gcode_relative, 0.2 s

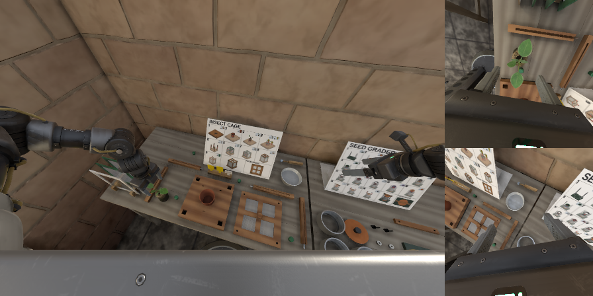R 406 -493 358, 45 21 -87, 42 -91 0, 100. L 414 319 177, 0 0 -100, 93 -36 0, 76. Base. Head 0 52. Camera 125 0 829, 62 0 -79, 0 -100 0

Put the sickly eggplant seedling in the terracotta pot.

T2 G91 G1 X0.4 Y6.1 Z-19.7 A0.0 B0.1 C1.0 S76.0
